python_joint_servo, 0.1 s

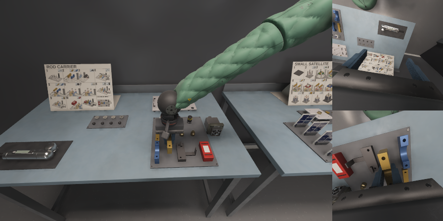R joints 123 23 -127 131 -80 54 -86, 518 -12 71, 0 0 -100, -4 100 0, 20. L joints 9 134 7 92 135 -102 6, 544 609 607, 0 0 -100, 0 100 0, 110. Torso joints 622. Base. Head 0 38. Camera 146 4 538, 79 0 -62, 0 -100 0
right.servo_j([2.138, 0.397, -2.221, 2.294, -1.400, 0.945, -1.508])
right.gripper.move(0.020)
left.servo_j([0.151, 2.334, 0.114, 1.609, 2.354, -1.772, 0.109])
left.gripper.move(0.110)
torso.move(0.622)
base.move(0.000, 0.000, 0.000)
head.move(-0.003, 0.658)

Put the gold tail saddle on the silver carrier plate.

right.servo_j([2.135, 0.412, -2.206, 2.205, -1.333, 0.984, -1.624])
right.gripper.move(0.000)
left.servo_j([0.148, 2.333, 0.114, 1.608, 2.353, -1.771, 0.109])
